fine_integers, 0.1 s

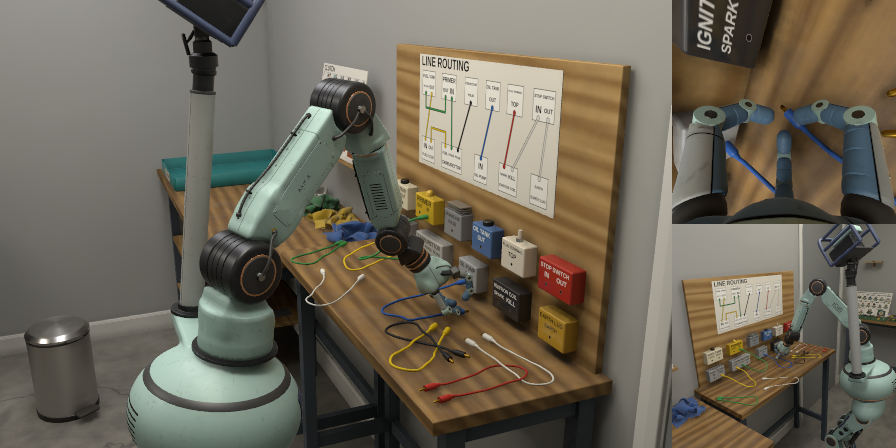R 522 117 22, 64 -13 -75, -74 14 -66, 25, tips 0 -21 133, 18 10 133, -18 10 132. Base. Camera -280 -1251 714, 32 90 -29, 94 -35 -2
52164,11670,2242,-16447,20008,-7517,2509,0,-2051,13252,1774,1035,13254,-1773,1046,13247,0,0,0

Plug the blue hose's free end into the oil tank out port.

52250,11562,1206,-16472,19940,-7516,2488,0,-1985,13251,1757,1016,13224,-1789,1089,13224,-2,3,0
